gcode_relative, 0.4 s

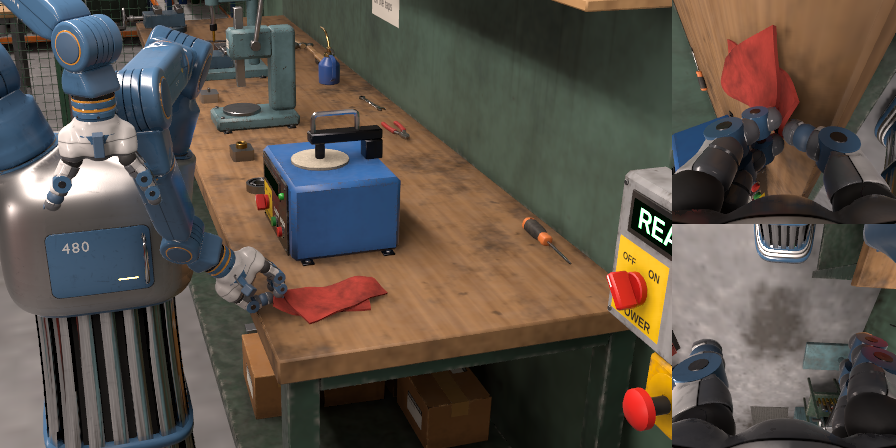R 447 16 1208, 0 0 -100, 0 100 0, 115, tips 0 -72 116, 15 70 117, -15 70 117. L 212 302 886, -14 73 -67, 12 -66 -74, 0, tips 0 11 112, 15 -11 114, -16 -11 114. Camera 1710 8 1682, -88 25 -40, 27 96 0

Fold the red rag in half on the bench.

T2 G91 G1 X11.3 Y-7.6 Z20.7 A-5.4 B-1.2 C-0.9 S50.3
T2 M100 (thumb) 0.0 34.3 5.6
T2 M100 (index) -0.2 -30.3 4.9
T2 M100 (middle) -0.1 -33.0 4.6
